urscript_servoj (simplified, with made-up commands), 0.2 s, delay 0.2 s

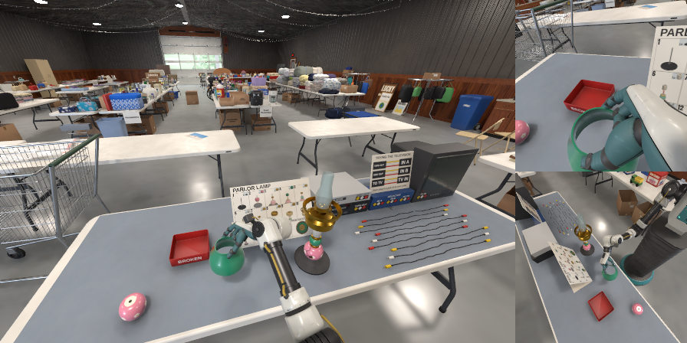R joints 25 8 91 42 -71 22, 591 -140 951, 4 71 -70, 100 -6 -1, 51, tips 14 2 125, 15 92 126, 6 45 63, -10 42 56, -22 42 51. Torso joints 399. Base. Camera 82 -40 1530, 81 -35 -47, -40 -92 0
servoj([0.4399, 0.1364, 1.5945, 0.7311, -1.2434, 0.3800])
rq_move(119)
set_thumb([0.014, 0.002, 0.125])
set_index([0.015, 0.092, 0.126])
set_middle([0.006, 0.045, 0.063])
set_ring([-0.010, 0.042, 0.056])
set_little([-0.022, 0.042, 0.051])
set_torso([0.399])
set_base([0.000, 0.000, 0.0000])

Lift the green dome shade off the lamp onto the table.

servoj([0.4521, -0.0075, 1.3265, 0.6825, -1.0688, 0.1675])
rq_move(158)
set_thumb([0.016, 0.023, 0.125])
set_index([0.016, 0.072, 0.126])
set_ring([-0.010, 0.042, 0.057])
set_little([-0.021, 0.042, 0.051])
set_base([0.000, 0.000, 0.0001])
